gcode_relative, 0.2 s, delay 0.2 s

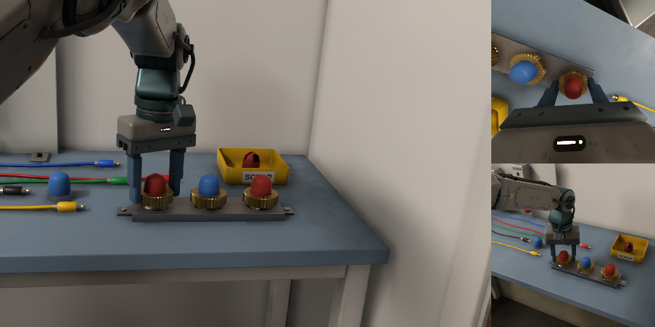R 700 0 38, 0 0 -100, -81 59 0, 57. Camera -48 -341 375, 91 24 -33, 28 -95 9

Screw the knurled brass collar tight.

G91 G1 X0.0 Y-0.1 Z0.0 A-0.1 B-0.2 C-24.3 S47.4
